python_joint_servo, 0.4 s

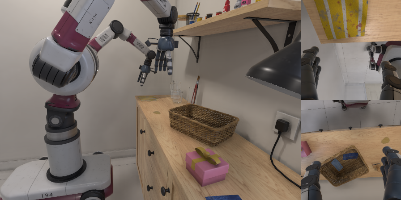R joints 161 13 45 92 149 74 136, 532 -81 311, 0 0 -100, 0 100 0, 126, tips 0 -75 145, 23 74 147, 0 74 147, -23 74 147. L joints 153 32 -3 83 -31 -71 77, 519 482 146, -29 3 -96, -13 -99 1, 126, tips 0 76 145, 23 -74 147, 0 -74 147, -23 -74 147. Torso joints 149. Camera 289 -844 391, 22 93 -28, 98 -22 3
right.servo_j([2.813, 0.218, 0.778, 1.607, 2.596, 1.291, 2.373])
right.gripper.move(0.126)
right.move_thumb(0.000, -0.075, 0.145)
right.move_index(0.023, 0.074, 0.147)
right.move_middle(0.000, 0.074, 0.147)
right.move_ring(-0.023, 0.074, 0.147)
left.servo_j([2.669, 0.560, -0.055, 1.454, -0.548, -1.235, 1.342])
left.gripper.move(0.126)
left.move_thumb(0.000, 0.076, 0.145)
left.move_index(0.023, -0.074, 0.147)
left.move_middle(0.000, -0.074, 0.147)
left.move_ring(-0.023, -0.074, 0.147)
torso.move(0.149)

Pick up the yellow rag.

right.servo_j([2.811, 0.218, 0.777, 1.608, 2.596, 1.291, 2.372])
left.servo_j([2.592, 0.813, 0.224, 1.406, -0.855, -1.137, 1.565])
